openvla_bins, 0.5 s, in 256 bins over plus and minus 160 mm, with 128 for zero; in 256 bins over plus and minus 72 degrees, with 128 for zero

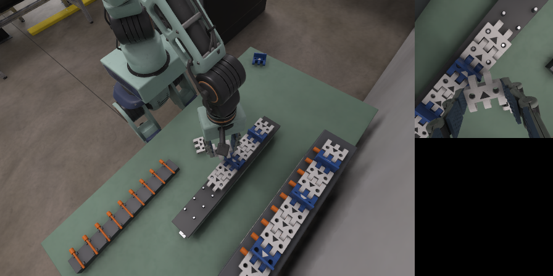R 43 28 623, 7 46 89, -96 27 -6, 55. Base. Camera 708, -8 -47 -88

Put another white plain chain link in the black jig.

107 171 108 133 163 194 81 128 128 128
